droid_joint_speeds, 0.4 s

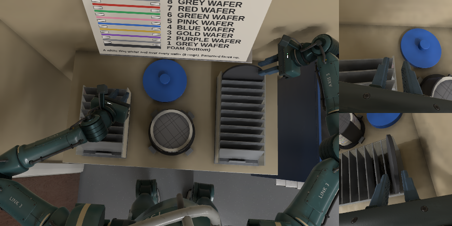R joints 83 39 -91 45 -51 85 -86, 583 -267 986, -8 62 -78, 99 -1 -11, 24. L joints 60 66 -74 131 39 -63 -122, 463 205 992, 65 -18 -74, -26 -97 1, 25. Torso joints 446. Base. Camera 239 29 1957, 17 1 -98, 6 -100 0

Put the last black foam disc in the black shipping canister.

[-0.04, -0.05, -0.01, -0.04, 0.04, 0.10, 0.09, 0.78, 0.00, 0.00, 0.00, 0.00, 0.00, 0.00, 0.00, 0.77, 0.000, 0.000, 0.000, 0.000]
